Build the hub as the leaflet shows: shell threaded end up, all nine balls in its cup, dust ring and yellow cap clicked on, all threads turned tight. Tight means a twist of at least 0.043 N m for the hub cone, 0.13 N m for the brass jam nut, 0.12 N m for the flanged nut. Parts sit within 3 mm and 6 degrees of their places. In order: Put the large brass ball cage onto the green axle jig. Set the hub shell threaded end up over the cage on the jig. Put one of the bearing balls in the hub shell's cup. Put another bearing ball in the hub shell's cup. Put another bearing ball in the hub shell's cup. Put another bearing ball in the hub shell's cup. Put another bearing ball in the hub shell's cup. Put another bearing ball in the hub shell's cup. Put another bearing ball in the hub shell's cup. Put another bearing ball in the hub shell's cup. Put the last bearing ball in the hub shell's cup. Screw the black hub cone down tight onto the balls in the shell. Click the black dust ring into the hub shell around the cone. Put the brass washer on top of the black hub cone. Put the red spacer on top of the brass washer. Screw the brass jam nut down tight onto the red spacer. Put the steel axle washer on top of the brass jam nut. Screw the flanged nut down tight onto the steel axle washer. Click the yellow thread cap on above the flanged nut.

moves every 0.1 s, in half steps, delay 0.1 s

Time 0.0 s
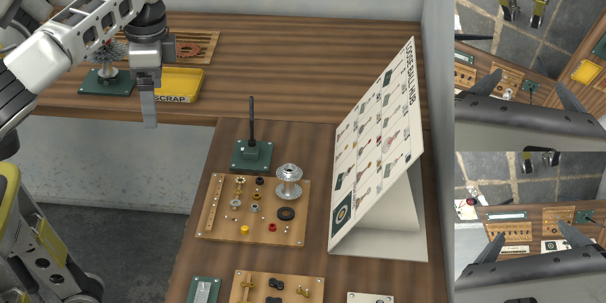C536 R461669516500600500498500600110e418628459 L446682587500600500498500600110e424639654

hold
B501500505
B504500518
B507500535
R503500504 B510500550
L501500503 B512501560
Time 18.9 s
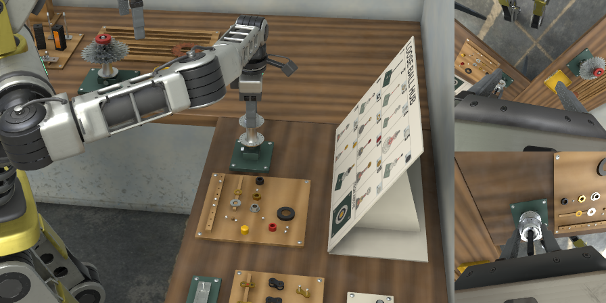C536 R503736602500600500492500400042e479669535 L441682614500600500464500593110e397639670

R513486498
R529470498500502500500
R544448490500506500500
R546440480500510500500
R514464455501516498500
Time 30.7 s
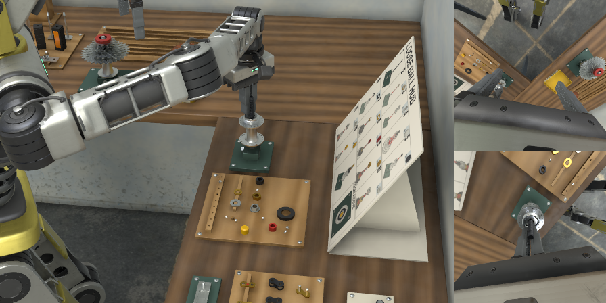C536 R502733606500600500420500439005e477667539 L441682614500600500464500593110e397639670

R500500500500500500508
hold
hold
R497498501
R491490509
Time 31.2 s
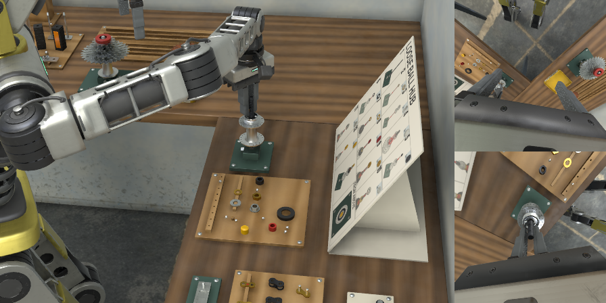C536 R501733606500600500420500439013e477667539 L441682614500600500464500593110e397639670

R481482514500498500500
R466476504
R455478482500498500500
R461506455500498500500
R470538435500496500500
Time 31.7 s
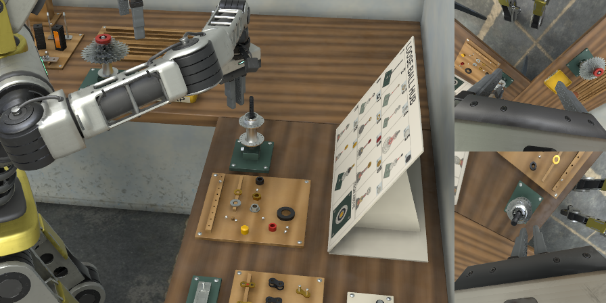C536 R493729605501600500422500438013e477663537 L441682614500600500464500593110e397639670

R474558426
R476560427501496503500
R477560430499496502500
R480560432500496500500
R483552440
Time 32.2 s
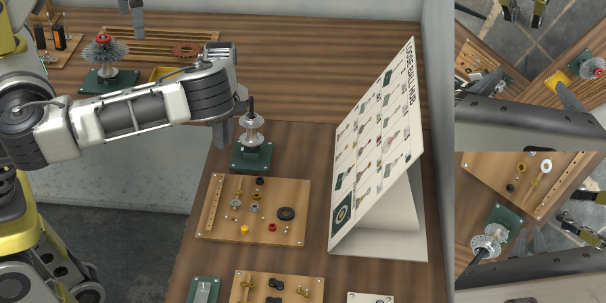C536 R486746584500600500424500435013e482666516 L441682614500600500464500593110e397639670

R485544453e503508470
R490534469
R494522483
R498512492
hold
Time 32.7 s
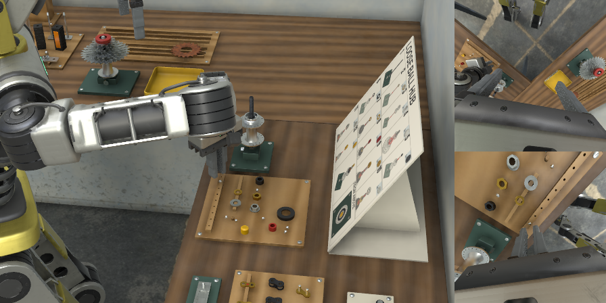C536 R484754576500600500424500435013e483668510 L441682614500600500464500593110e397639670

hold
hold
R500508500
R500516500
R500518500
R500514500
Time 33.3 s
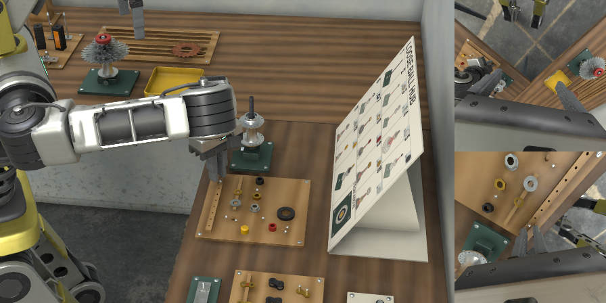C536 R484756576500600500424500435013e483670511 L441682614500600500464500593110e397639670

R500510500
hold
hold
R500500500500500500493
hold
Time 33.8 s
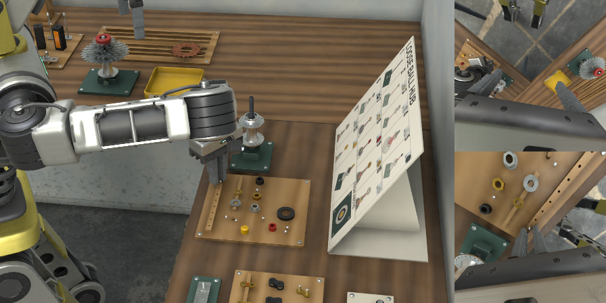C536 R484758576500600500424500435010e483671511 L441682614500600500464500593110e397639670

hold
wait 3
R499482502
R500460504
R506434517500504500500
R512422536500506500500
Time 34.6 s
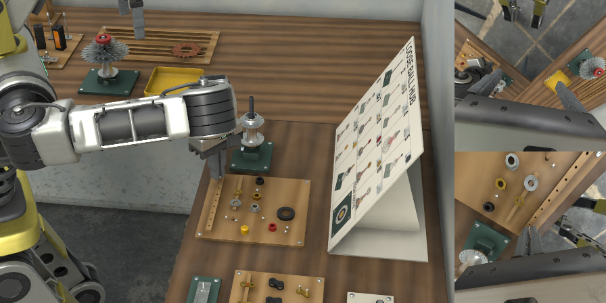C536 R484752577500600500424500435005e483667511 L441682614500600500464500593110e397639670

R518428563499508502500
R525442583499512502500
R530452594500512500500
R532458595501512498500
R535466586501508498500
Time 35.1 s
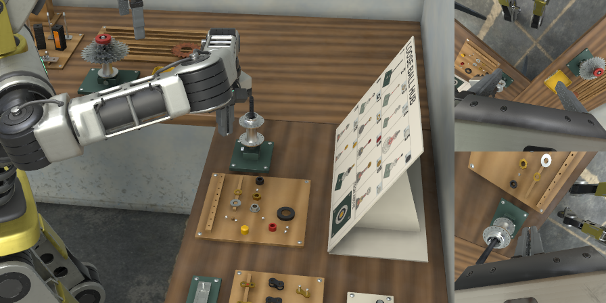C536 R490735597499600500418499443005e479663530 L441682614500600500464500593110e397639670

R542474569501506498500
R542492535
R539506503
R530514487
R518514485
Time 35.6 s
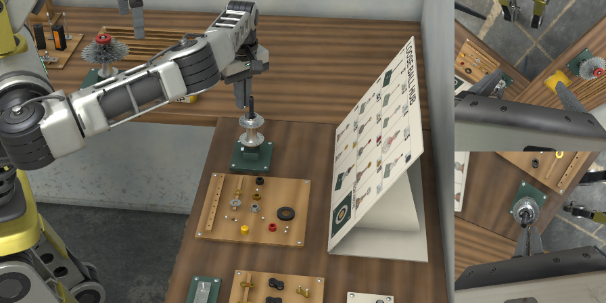C536 R500732607500600500416500446005e476667540 L441682614500600500464500593110e397639670

R508508490
R504502497
hold
hold
R500500500500500500510
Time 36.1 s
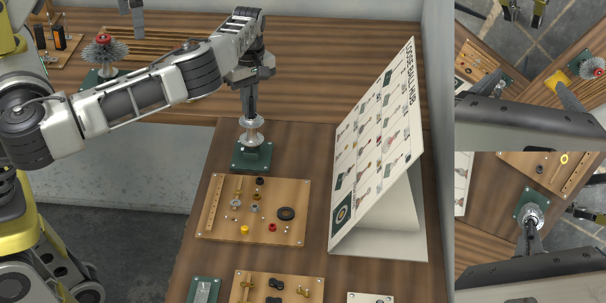C536 R502733606500600500416500446005e477667539 L441682614500600500464500593110e397639670

R500500500500500500508
hold
hold
R500496500
R500480500
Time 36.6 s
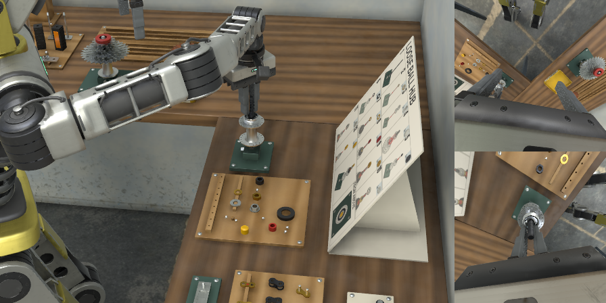C536 R502733606500600500416500446013e477667539 L441682614500600500464500593110e397639670

R500460500
R499432497
R500418488
R504446456500496500500
R506494423499494502500
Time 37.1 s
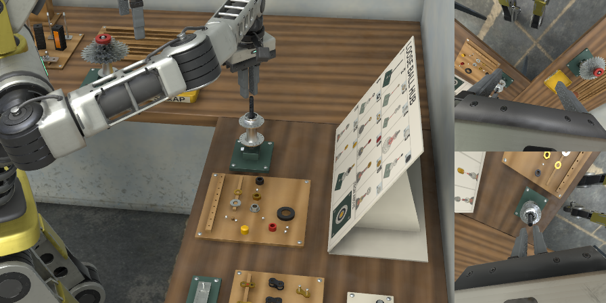C536 R502720605500600500416501446013e476661537 L441682614500600500464500593110e397639670

R507534408499492502500
R507556408500492500500
R506566410500492500500
R506566410500494500500e509516418
R506564410500494500500
